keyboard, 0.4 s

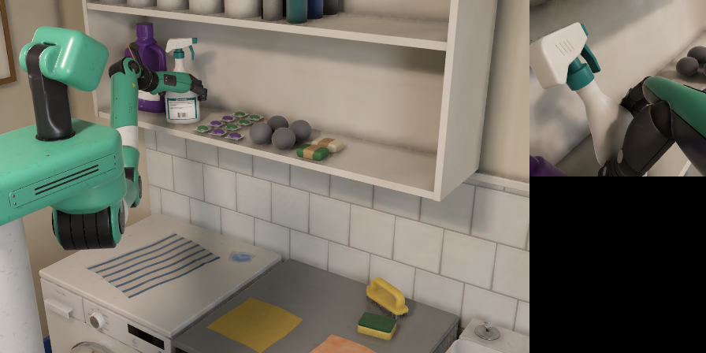R -269 558 2063, 2 57 82, 100 -1 -2, 94, tips 21 0 154, 29 114 155, 5 115 154. Camera 1124, -1 38 93, 100 1 0

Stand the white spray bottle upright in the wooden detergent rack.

> a1 f2 w1 x29 thumb -2 -28 2 index 0 19 1 middle 0 10 1
